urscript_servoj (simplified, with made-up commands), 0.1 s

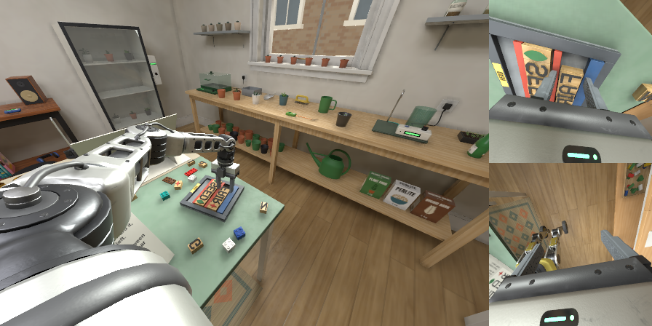R joints -3 115 31 113 -56 103 -146, 312 -345 1241, 0 0 -100, 0 -100 0, 110. L joints 70 57 -93 59 -86 77 19, 451 456 861, -17 -5 -98, 30 -96 0, 52. Torso joints 485. Base. Head 40 36. Camera 107 56 1374, 62 52 -59, 64 -77 0
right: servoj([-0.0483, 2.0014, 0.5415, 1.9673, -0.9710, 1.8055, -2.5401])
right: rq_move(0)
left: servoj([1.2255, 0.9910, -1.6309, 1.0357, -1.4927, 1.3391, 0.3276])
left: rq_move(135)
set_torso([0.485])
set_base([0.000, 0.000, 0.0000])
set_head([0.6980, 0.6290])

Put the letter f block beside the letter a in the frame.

left: servoj([1.2332, 0.9974, -1.6298, 1.0462, -1.4944, 1.3474, 0.3322])
left: rq_move(125)
